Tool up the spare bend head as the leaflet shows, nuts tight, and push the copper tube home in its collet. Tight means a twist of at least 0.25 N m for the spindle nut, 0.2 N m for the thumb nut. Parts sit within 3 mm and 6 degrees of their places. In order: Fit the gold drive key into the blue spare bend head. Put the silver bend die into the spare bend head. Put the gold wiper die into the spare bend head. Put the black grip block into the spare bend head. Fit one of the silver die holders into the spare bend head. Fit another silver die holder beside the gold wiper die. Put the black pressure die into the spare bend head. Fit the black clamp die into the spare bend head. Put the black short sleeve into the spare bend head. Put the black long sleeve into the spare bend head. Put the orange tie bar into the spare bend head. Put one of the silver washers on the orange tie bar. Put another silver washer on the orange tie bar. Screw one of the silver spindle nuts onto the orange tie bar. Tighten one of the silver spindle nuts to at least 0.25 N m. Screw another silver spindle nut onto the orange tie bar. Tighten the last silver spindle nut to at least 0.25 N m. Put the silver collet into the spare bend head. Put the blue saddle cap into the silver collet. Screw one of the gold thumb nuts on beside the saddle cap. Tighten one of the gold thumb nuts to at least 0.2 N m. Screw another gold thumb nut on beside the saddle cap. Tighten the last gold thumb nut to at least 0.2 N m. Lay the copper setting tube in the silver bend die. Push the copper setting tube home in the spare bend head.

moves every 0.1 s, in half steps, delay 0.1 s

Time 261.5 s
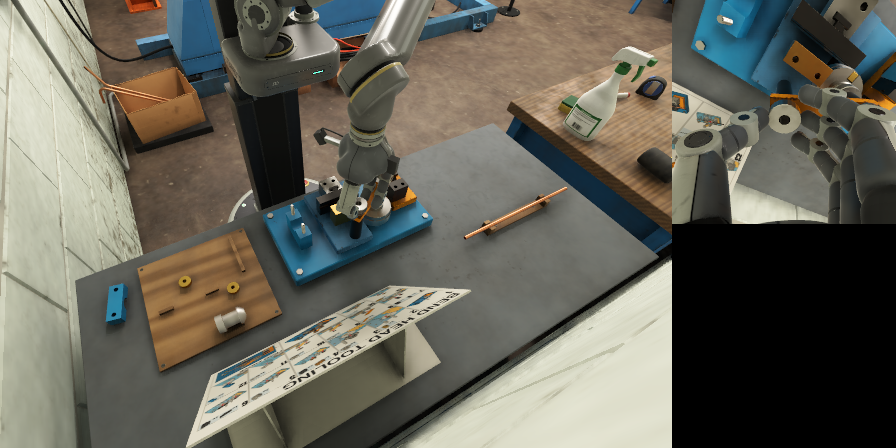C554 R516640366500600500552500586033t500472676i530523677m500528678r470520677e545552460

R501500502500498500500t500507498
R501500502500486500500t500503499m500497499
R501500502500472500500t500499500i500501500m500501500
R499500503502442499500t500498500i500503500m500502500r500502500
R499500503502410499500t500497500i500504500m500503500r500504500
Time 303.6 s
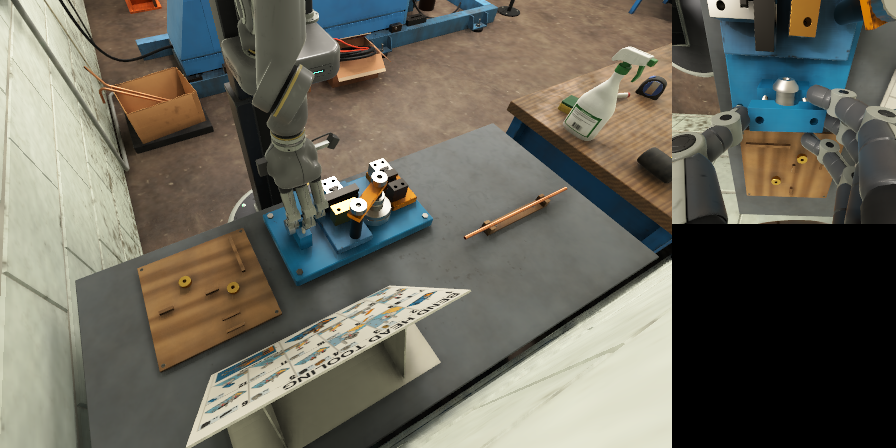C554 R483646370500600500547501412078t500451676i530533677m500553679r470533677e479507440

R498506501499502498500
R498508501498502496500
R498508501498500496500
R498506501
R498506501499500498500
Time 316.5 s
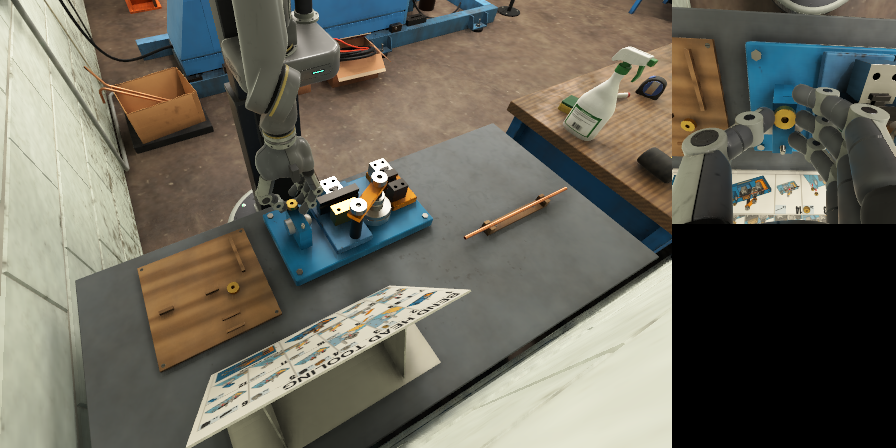C554 R478650376502600499588499547022t500478676i530517677m500523679r470516677e463506438

Ri500499500r500499500
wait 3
R502500499501512502500
R502500499502528504500t500504499i500501500m500493498r500501500
R501502497501562502500
R503502496500594500500
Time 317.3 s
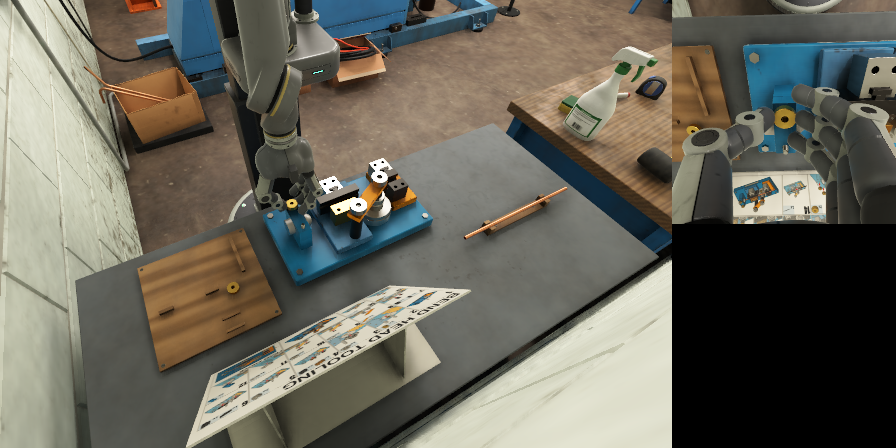C554 R478650376500600500598500522022t500478677i530517677m500523679r470517677e465506438

R503500496500604500500t500503498m500494498
R503500496500606500500
R501500497499608498500t500505498m500493498
R501500497497608499500t500508498i500499500m500492498r500499500
R501500497500610500500t500511496i500497499m500491497r500497499
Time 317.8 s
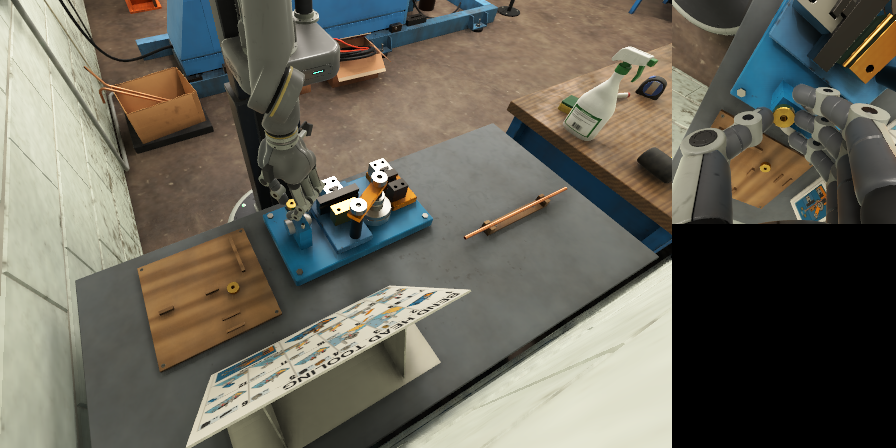C554 R479651376501600499576499435022t500476676i530517677m500522678r470517677e472506440

R501500497500610500500t500512496
R501500497500610500500
R501500497500610500500t500510497
R500500496500610500500
R498500496498610501500
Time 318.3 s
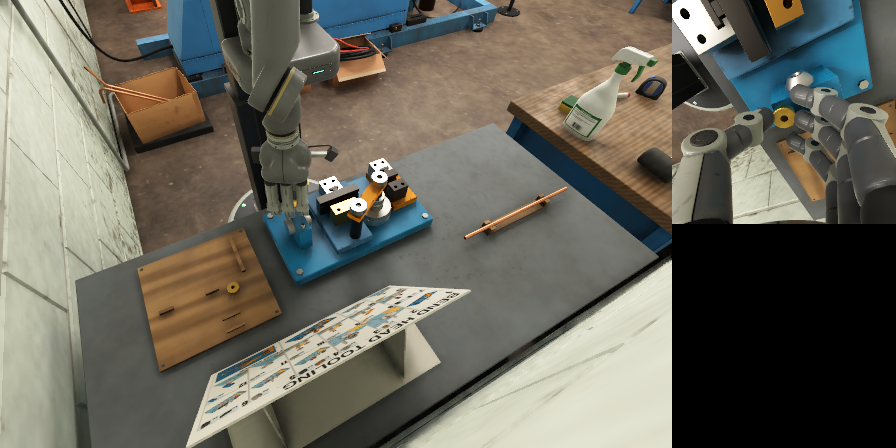C554 R480651376500600500469500405021t500477676i530515676m500521678r470514676e481507441

R498500496498608501500t500509497e544510506
R498500496500608500500m500492498r500501500
R498502496500610500500i500501500
R496502497498610501500
R497502499498610501500
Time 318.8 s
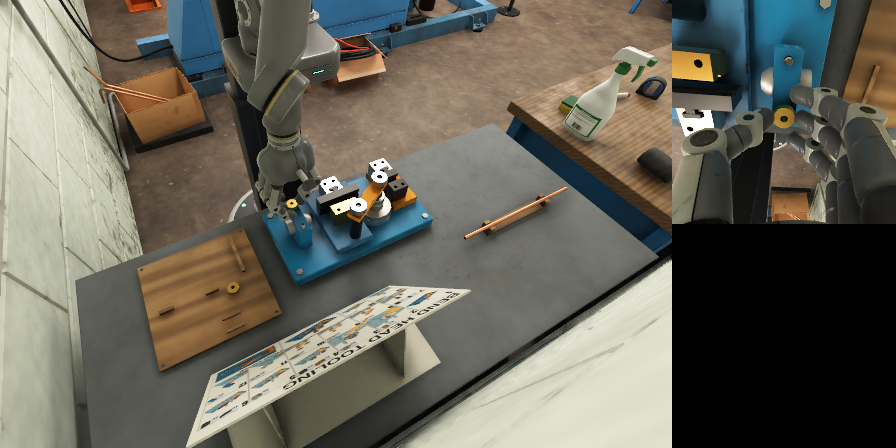C554 R480651375499600500402499480021t500477676i530515676m500521678r470515676e493510443

R497502499500610500500
R497502499499610498500
R498502501498610501500
R498502501500608500500
R498502501500608500500
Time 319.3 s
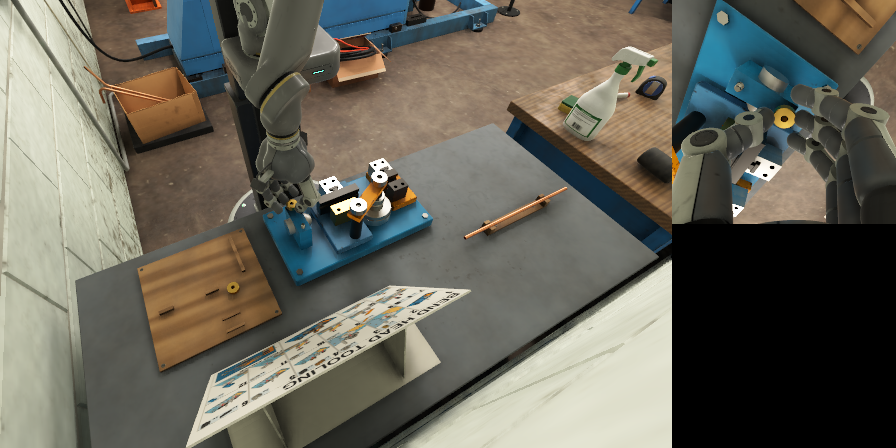C554 R480651375500600500428500569021t500477676i530516676m500522679r470515676e506516445

R498502501500610500500
R499502503500610500500
R499502503500610500500
R499502503500608500500
R501502502500588500500
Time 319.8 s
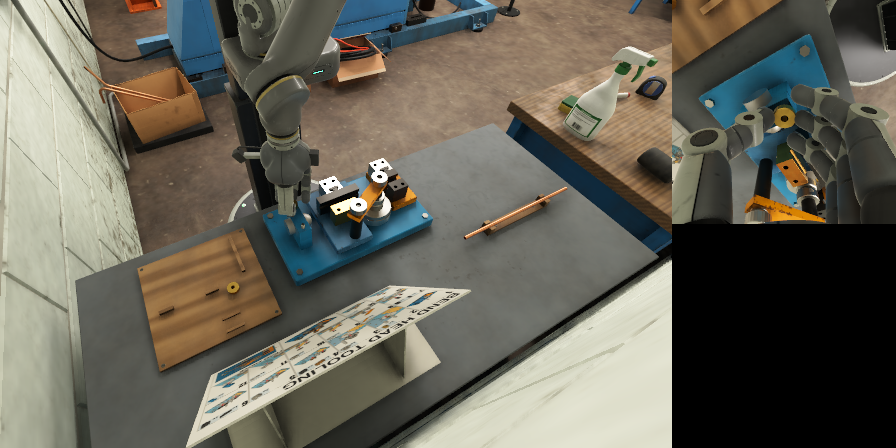C554 R479651375500600499535501594021t500477676i530516676m500522679r470515676e523529447

R501502502500562500500
R501502502500534500500
hold
hold
R501498502500484500500t500507498m500493498
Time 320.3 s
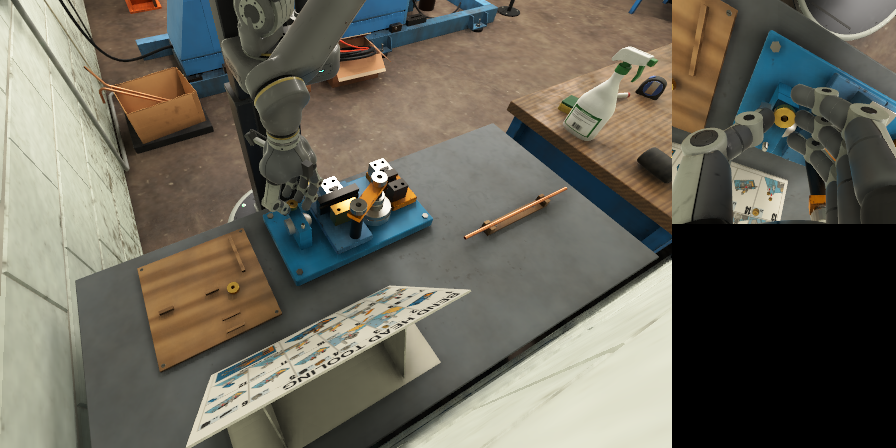C554 R479651375499600499562501579021t500477676i530516676m500522679r470515676e528534447

R501496502500464500500t500503499m500497499
R500490500500432500500t500499500i500501500m500501500r500501500
R498486501500404500500t500498500i500502500m500502500r500502500
R498488501500392500500t500497500i500504500m500503500r500504500
R498494501500390500500t500495500i500507501m500505500r500507501
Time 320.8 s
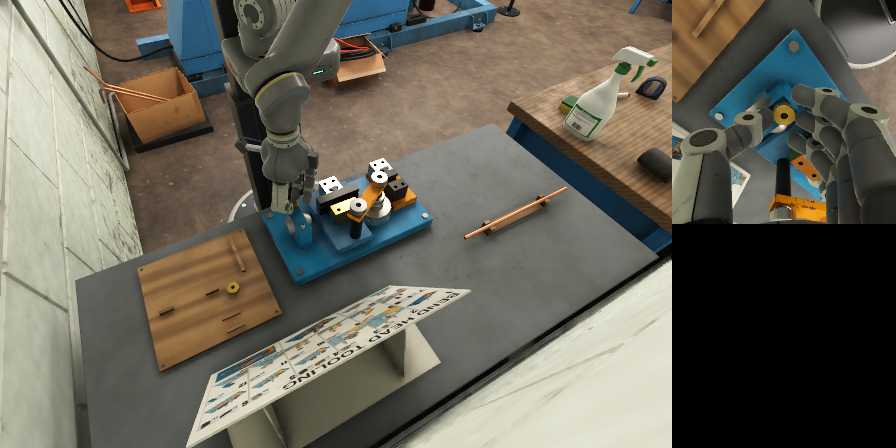C554 R479649375500600499507501600024t500476676i530517676m500523679r470517676e517522447

R500498500501390502500i500507501m500503500r500507501
R500498500501392502500i500506501r500506501
R499498498500394500500i500504501r500504501
R499498498500394500500r500503501
R500500500502392499500m500500499
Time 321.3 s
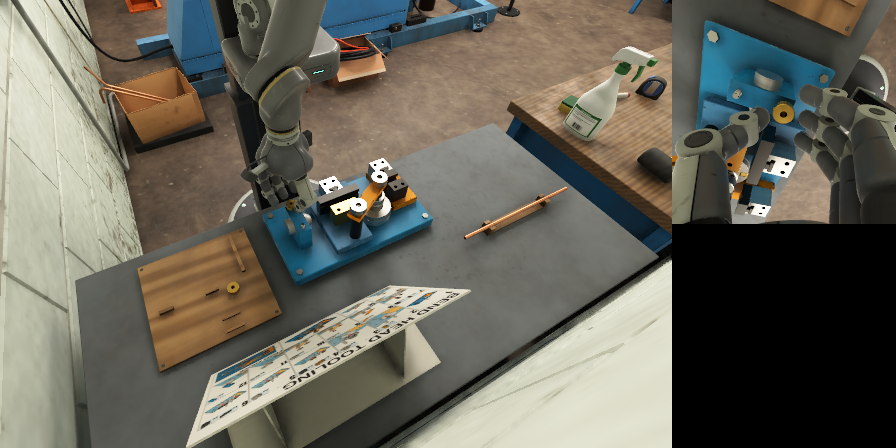C554 R479648375500600499416500554032t500471676i530525678m500527679r470525678e501512446

R500500500502392499500i500501500
R499500498500392500500
R499498498500394500500
R500498500500394500500
R500500500500392500500
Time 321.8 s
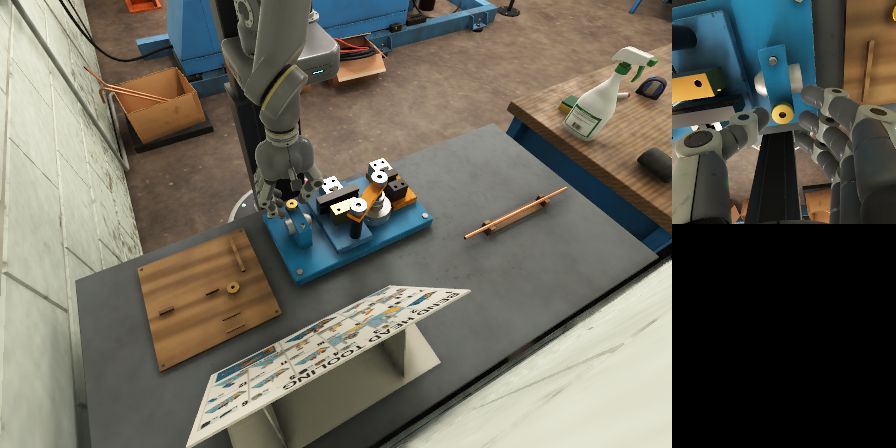C554 R479648375500600500411500454032t500471676i530526678m500527678r470526678e488508444

R500500500500392500500
R502500499500392500500
R500500500503392501500
R500500500503394501500
R502500499500394500500
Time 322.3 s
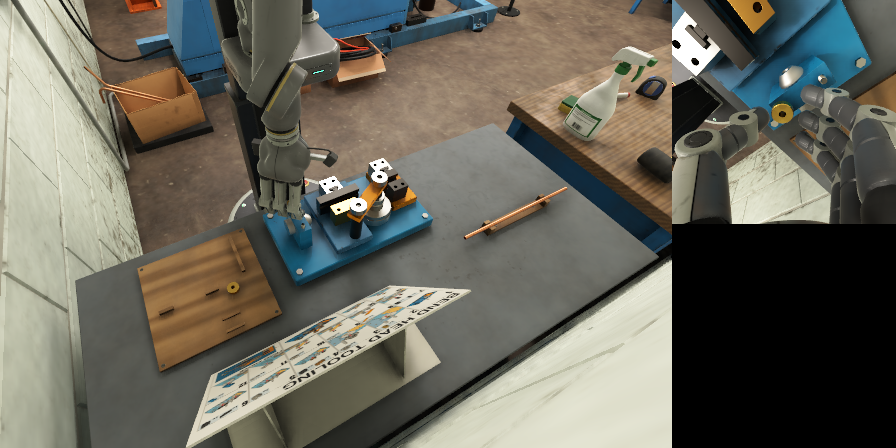C554 R479648376499600500507500400032t500471676i530526678m500527678r470526678e479506442

R500500500500392500500
R501500502500392500500
R501500502502394499500
R501500502502394499500
R500500500500392500500
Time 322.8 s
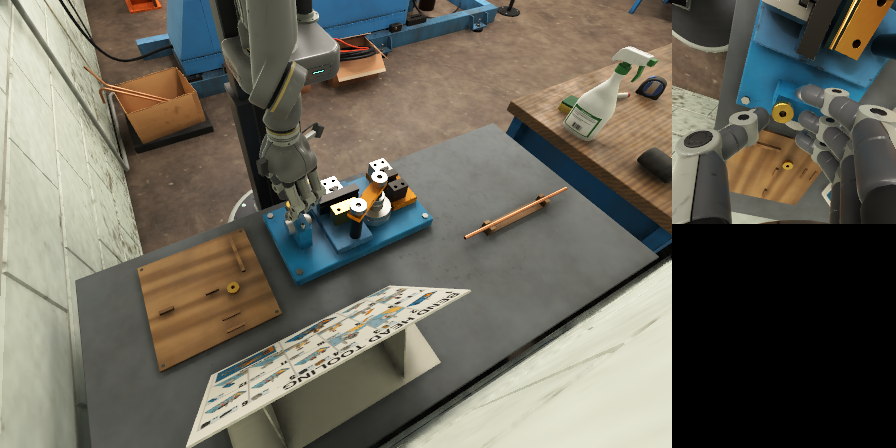C554 R479648376499600500585501447032t500471676i530526678m500527678r470526678e471505441

R500500500500392500500
R500500500500392500500
R498500501500392500500
R499500503501392502500
R499504503501392502500
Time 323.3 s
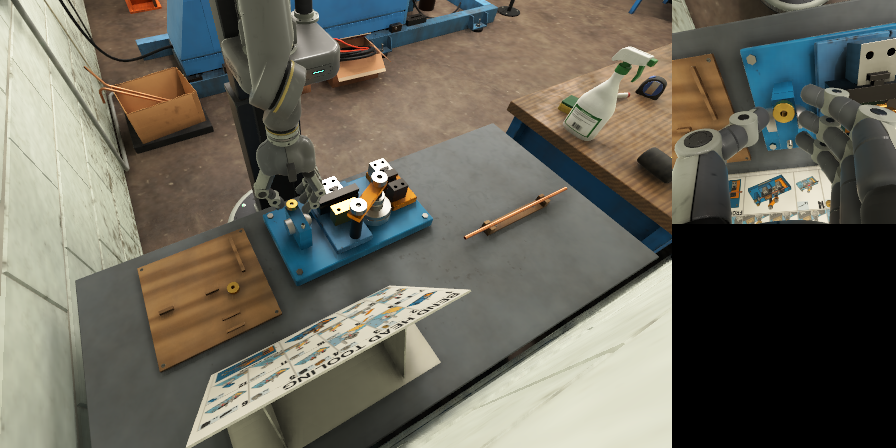C554 R479648376499600499582501557032t500471676i530526678m500527678r470526678e464505440

R500510500500392500500
R499512498500392500500
R498512501500398500500
R500508500502416499500
R500502500500440500500e469506492
